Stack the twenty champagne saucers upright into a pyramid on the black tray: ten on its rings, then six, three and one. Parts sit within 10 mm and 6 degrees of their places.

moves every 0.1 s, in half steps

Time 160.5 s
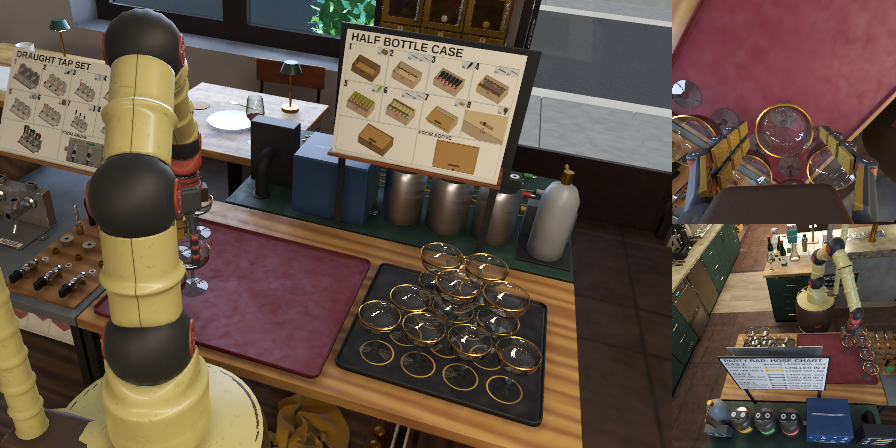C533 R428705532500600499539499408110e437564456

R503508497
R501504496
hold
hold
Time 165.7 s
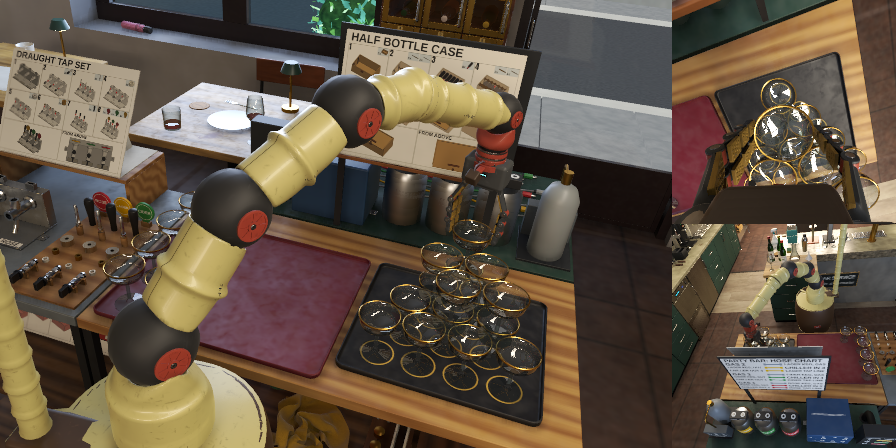C533 R589674521499600500583500445089e509582456

hold
hold
hold
hold
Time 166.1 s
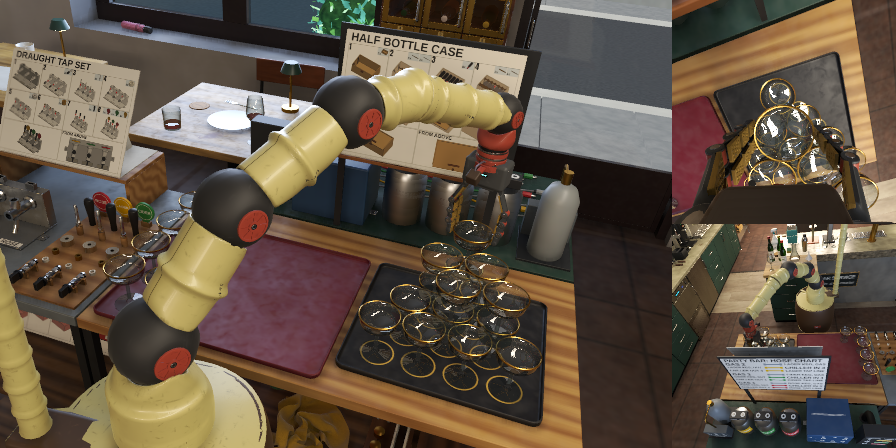C533 R589674521499600499583500445089e509582456

R496494496
R493494496
hold
hold
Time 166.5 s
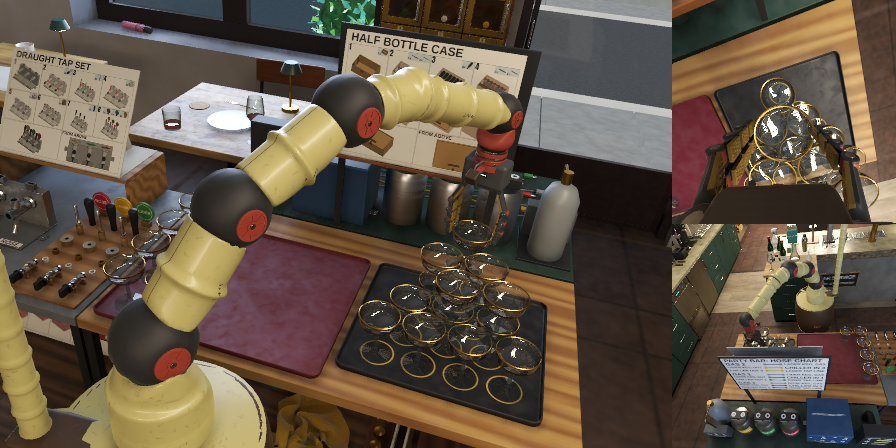C533 R589674520499600499583500444089e509582455

R496496499
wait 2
R494504495
R493516490
R493520490
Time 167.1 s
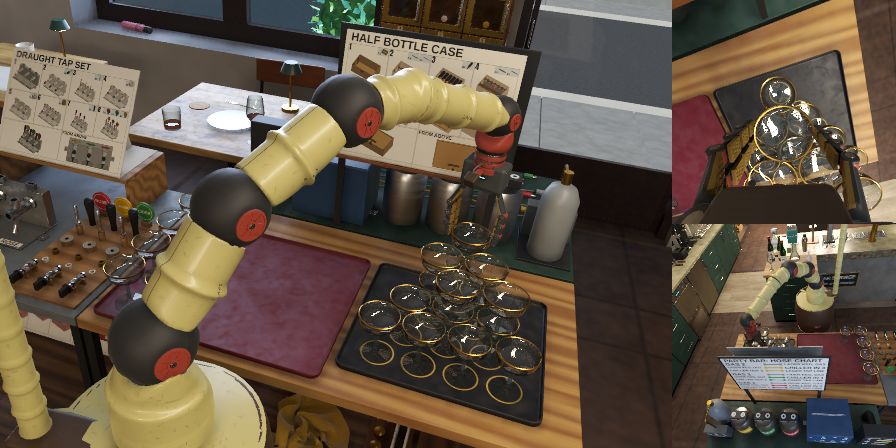C533 R588676520499600499583500444089e508582455

R494514492
R496506496
R497502497
R496498499
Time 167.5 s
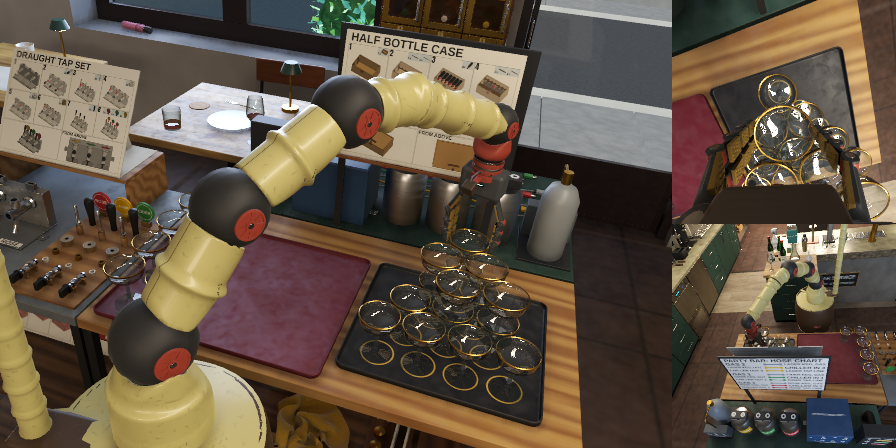C533 R588679519499600499583500444089e508582455

hold
hold
hold
R497498497500498500514
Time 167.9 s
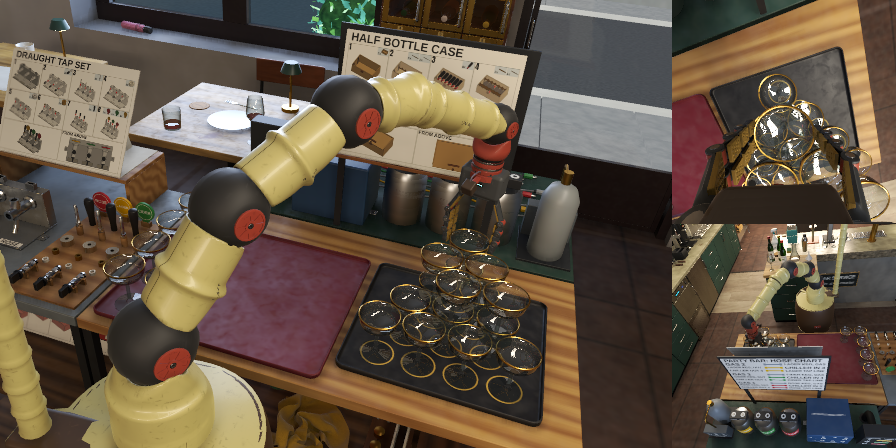C533 R588679519500600499583500445089e508582455

R497498497500498500511
R497498497500500500500
hold
hold
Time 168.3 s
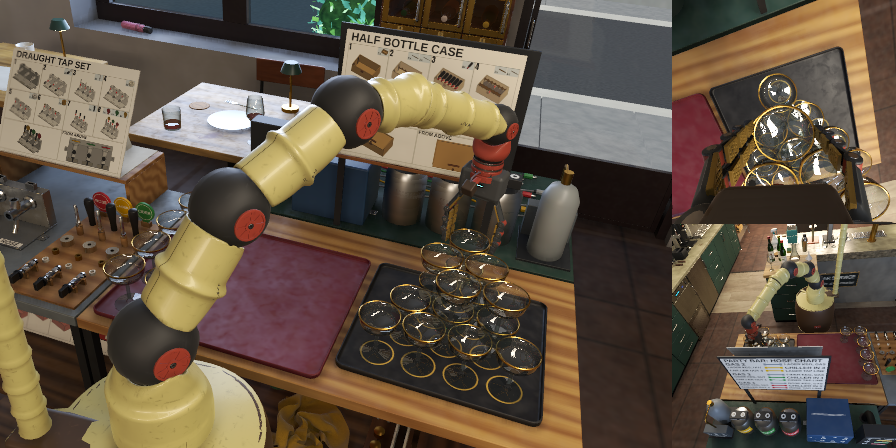C533 R588679519499600499583500445093e508582455

hold
hold
hold
R497478500
R492462503500502500510
